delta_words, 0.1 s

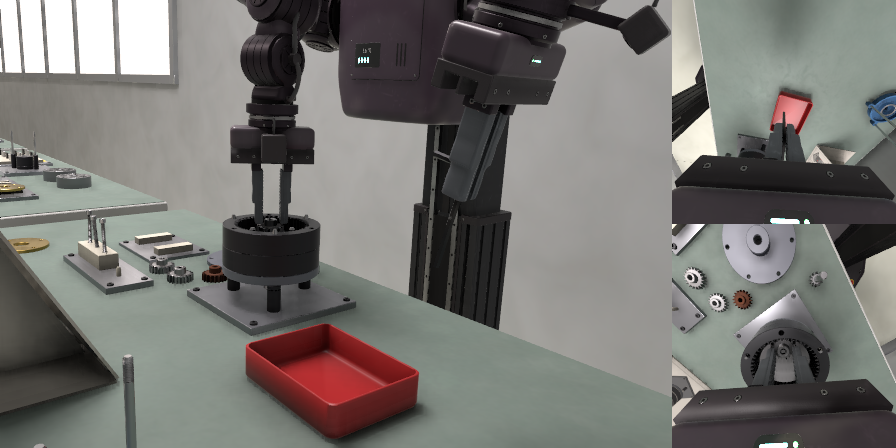R -84 173 811, 0 100 0, 99 0 17, 23. L 107 70 482, -19 97 17, -66 0 -75, 5. Base. Camera 293, 1 22 98, 100 -4 0

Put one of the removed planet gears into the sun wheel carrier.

R left 1 up 8 away 1 tipaway 0 L right 0 close 5 B500500500
